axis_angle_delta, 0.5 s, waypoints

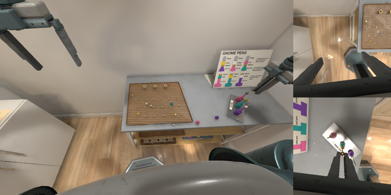R 401 -751 1011, 0 0 -100, -99 12 0, 12. L 504 249 1249, 0 0 -100, 0 -100 0, 128. Base. Camera 128 -16 1458, 61 -11 -79, -18 -98 0

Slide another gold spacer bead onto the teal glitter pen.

right position: 0.1 0.0 -3.5; gripper: 1.0
left position: 0.0 0.0 0.0; rotation: -1.00 0.03 0.05 0.1
base: 0.0 0.0 0.0
